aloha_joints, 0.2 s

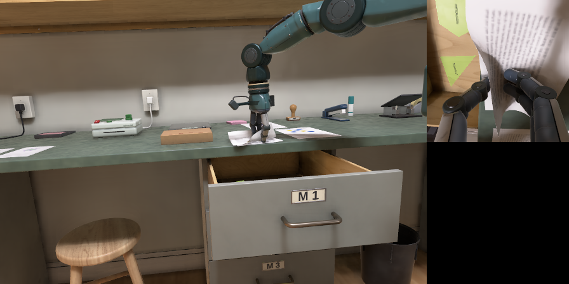R joints -4 -42 77 37 -3 67 38, 523 332 202, 2 -5 -100, 98 17 2, 10, tips 0 -11 124, 10 14 124, -10 12 123. Torso joints 658. Camera -228 532 336, 98 -8 -18, -9 -99 -5
[-0.073, -0.734, 1.336, 0.650, -0.053, 1.171, 0.655, 0.09, 0.000, -0.011, 0.124, 0.010, 0.014, 0.124, -0.010, 0.012, 0.123, 0.658]

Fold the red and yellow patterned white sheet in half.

[-0.067, -0.725, 1.343, 0.648, -0.020, 1.164, 0.625, 0.09, 0.000, -0.011, 0.122, 0.010, 0.013, 0.123, -0.010, 0.010, 0.123, 0.658]
